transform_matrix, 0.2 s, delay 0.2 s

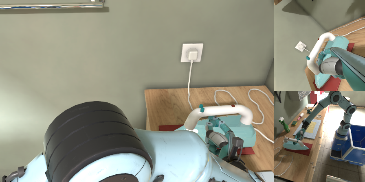R 744 453 95, -62 76 -18, 78 58 -21, 0, tips 39 93 112, 35 130 145, 6 48 76, -12 45 70, -26 44 65. Camera 515 -120 680, 5 80 -60, 100 -6 0
matrix: 0.055 0.783 -0.619 0.744 0.274 0.585 0.764 0.453 0.960 -0.211 -0.182 0.095; gripper: 0.000; thumb: 0.039 0.093 0.112; index: 0.035 0.130 0.145; middle: 0.006 0.048 0.076; ring: -0.012 0.045 0.070; little: -0.026 0.044 0.065

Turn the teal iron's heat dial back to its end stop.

matrix: 0.064 0.782 -0.620 0.742 0.282 0.582 0.763 0.445 0.957 -0.224 -0.183 0.093; thumb: 0.040 0.093 0.113; index: 0.031 0.130 0.145; little: -0.026 0.045 0.066
